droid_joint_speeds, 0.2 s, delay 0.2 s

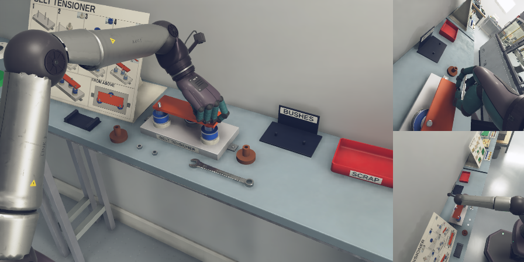R joints -13 41 -14 69 -28 78 106, 618 -72 961, 0 0 -100, -13 -99 0, 1, tips 17 35 106, 24 57 108, 7 45 62, -10 43 56, -22 42 51. Torso joints 606. Base. Camera -100 -523 1641, 64 43 -64, 52 -85 -6

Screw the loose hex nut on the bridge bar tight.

[0.03, -0.32, 0.11, 0.50, -0.28, -0.70, -0.57, 0.96, -0.004, -0.033, 0.010, 0.011, 0.036, 0.015, 0.000, 0.000, 0.000, 0.000, 0.000, 0.000, 0.000, 0.000, 0.000, 0.000, 0.000, 0.000, 0.00]
